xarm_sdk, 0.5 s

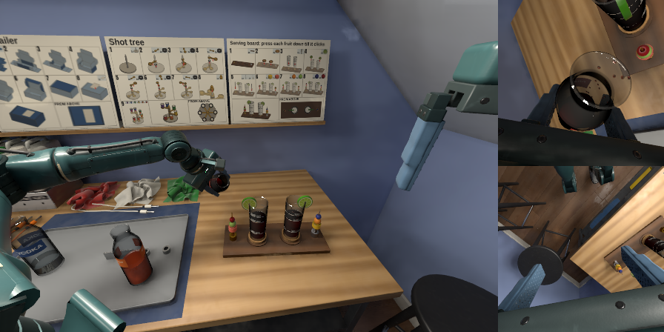R 338 -101 406, 0 0 -100, 0 100 0, 110. L 517 337 174, 56 -17 -81, -80 15 -58, 57. Base. Head 26 29. Camera 112 40 511, 79 38 -48, 43 -90 0
right.set_servo_cartesian([337.7, -100.7, 406.0, 179.9, 0.0, 180.0])
right.set_gripper_position(850)
left.set_servo_cartesian([516.7, 337.2, 174.0, -144.6, -3.0, -102.8])
left.set_gripper_position(439)
base.move(0.0, 0.0, 0.0)
head.move(25.8, 28.6)

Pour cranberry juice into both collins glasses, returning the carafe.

right.set_servo_cartesian([337.5, -100.9, 406.0, 179.9, 0.0, 180.0])
left.set_servo_cartesian([575.1, 261.8, 182.1, -135.2, 14.0, -106.4])
left.set_gripper_position(354)
